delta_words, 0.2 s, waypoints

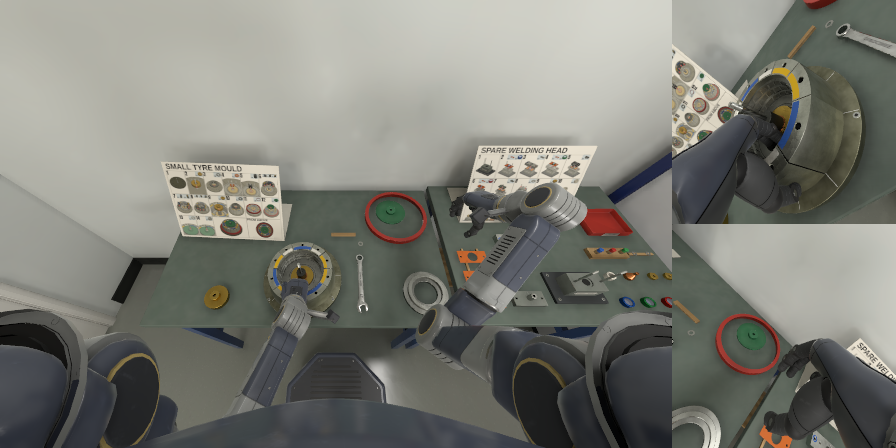R 344 532 366, 0 100 0, -17 0 99, 54, tips 15 12 124, 24 81 126, 6 81 126, -10 40 66, -21 39 60. L -120 771 228, -18 98 -1, -3 -1 -100, 40, tips 14 -18 124, 23 -73 126, 6 -73 126, -10 -43 56, -22 -42 51. Base. Head 0 56. Camera 831, 0 83 56, 100 0 0

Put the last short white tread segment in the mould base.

R right 0 tipaway 0 open 1t499498500i500500500m500500500r500501498l500500500 L right 0 open 13t501508500i500491500m500491500r500501502l500501502 B500500500
